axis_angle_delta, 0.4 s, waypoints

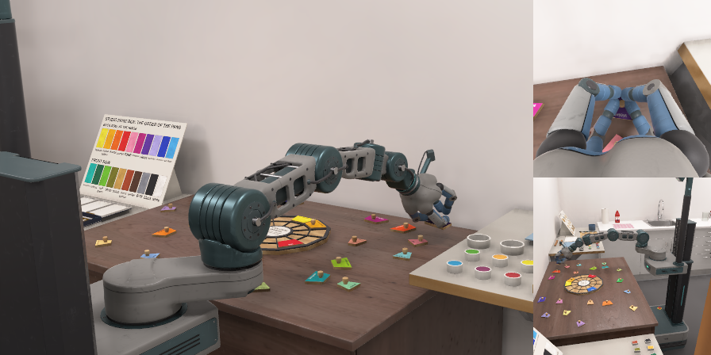R 930 -139 916, 78 -13 -62, -54 -63 -56, 14, tips 0 -14 154, 10 0 152, 0 18 156, -18 0 156. Base. Camera -790 -1042 1508, 73 63 -25, 64 -76 -5

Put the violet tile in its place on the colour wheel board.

position: -10.5 11.9 1.0; rotation: 0.01 0.07 1.00 4.4; gripper: 0.0; thumb: 0.0 0.1 0.0; index: -0.1 0.0 -0.1; middle: 0.0 -1.1 -0.5; ring: 1.1 0.0 -0.5
base: 0.0 0.0 0.0
